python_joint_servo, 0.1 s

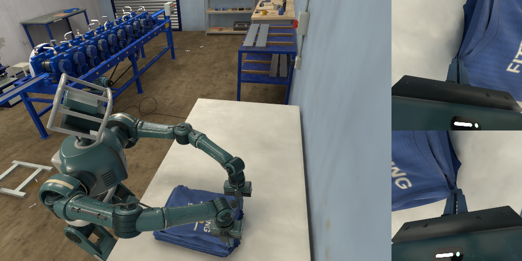R joints 102 13 -121 53 -65 68 124, 634 -126 903, 13 4 -99, 99 -1 13, 4. L joints 91 4 -99 39 -80 74 -58, 650 54 899, 14 -14 -98, -99 1 -15, 2. Torso joints 344. Base. Camera 709 -660 1817, -25 77 -58, 96 26 -7
right.servo_j([1.780, 0.223, -2.104, 0.917, -1.140, 1.195, 2.170])
right.gripper.move(0.004)
left.servo_j([1.595, 0.078, -1.728, 0.674, -1.395, 1.295, -1.008])
left.gripper.move(0.002)
torso.move(0.344)
base.move(0.000, 0.000, 0.000)

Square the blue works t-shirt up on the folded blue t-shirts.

right.servo_j([1.770, 0.211, -2.103, 0.887, -1.140, 1.198, 2.156])
right.gripper.move(0.000)
left.servo_j([1.594, 0.076, -1.731, 0.670, -1.405, 1.279, -1.010])
left.gripper.move(0.003)
